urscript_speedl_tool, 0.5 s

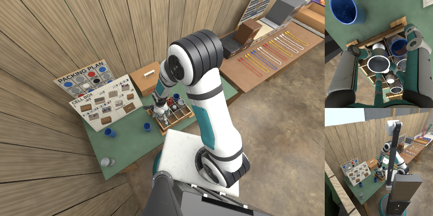R -13 835 354, 0 100 0, 70 1 71, 49, tips 0 -32 146, 89 -29 145, 19 26 147, -20 27 147, -100 -33 140. Base. Camera 965, 0 90 43, 100 0 0

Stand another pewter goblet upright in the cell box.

speedl(in_tool([-0.002, -0.001, 0.023, 0.00, 0.00, 0.00]), a=5)
rq_move(200)
set_thumb([0.000, 0.000, 0.000])
set_index([0.000, 0.000, 0.000])
set_middle([0.000, 0.000, 0.000])
set_ring([0.000, 0.000, 0.000])
set_little([0.000, 0.000, 0.000])
set_base([0.000, 0.000, 0.000])
